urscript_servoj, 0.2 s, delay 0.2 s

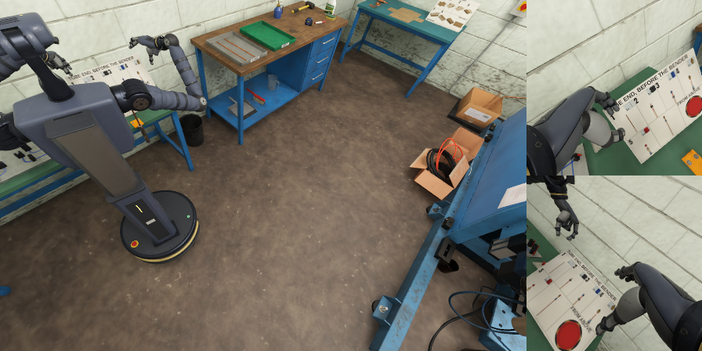R joints 11 54 31 116 98 -74 -21, 469 -353 371, 43 37 -82, 63 53 57, 96, tips 15 -12 123, 21 106 124, 4 106 125, -13 107 122, -28 104 102. L joints 85 26 -66 112 55 -91 83, 531 0 337, 5 -28 -96, -100 -1 -5, 34, tips 15 -22 124, 23 -71 125, 6 -71 125, -10 -40 66, -21 -39 59. Torso joints 718. Base. Camera -873 -186 1050, 42 -37 -83, -55 -83 8
servoj([0.1862, 0.9478, 0.5416, 2.0222, 1.7062, -1.2904, -0.3707]) # right
rq_move(0) # right
set_thumb([0.015, -0.012, 0.123]) # right
set_index([0.021, 0.106, 0.124]) # right
set_middle([0.004, 0.106, 0.125]) # right
set_ring([-0.013, 0.107, 0.122]) # right
set_little([-0.028, 0.104, 0.102]) # right
servoj([1.4838, 0.4583, -1.1595, 1.9542, 0.9658, -1.5890, 1.4525]) # left
rq_move(165) # left
set_thumb([0.015, -0.022, 0.124]) # left
set_index([0.023, -0.071, 0.125]) # left
set_middle([0.006, -0.071, 0.125]) # left
set_ring([-0.010, -0.040, 0.066]) # left
set_little([-0.021, -0.039, 0.059]) # left
set_torso([0.718])
set_base([0.000, 0.000, 0.0000])

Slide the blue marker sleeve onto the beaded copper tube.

servoj([1.3779, 0.5817, -1.1270, 1.8677, 0.8568, -1.5257, 1.4859]) # left
rq_move(166) # left
set_middle([0.006, -0.072, 0.125]) # left
set_base([0.000, 0.000, 0.0001])
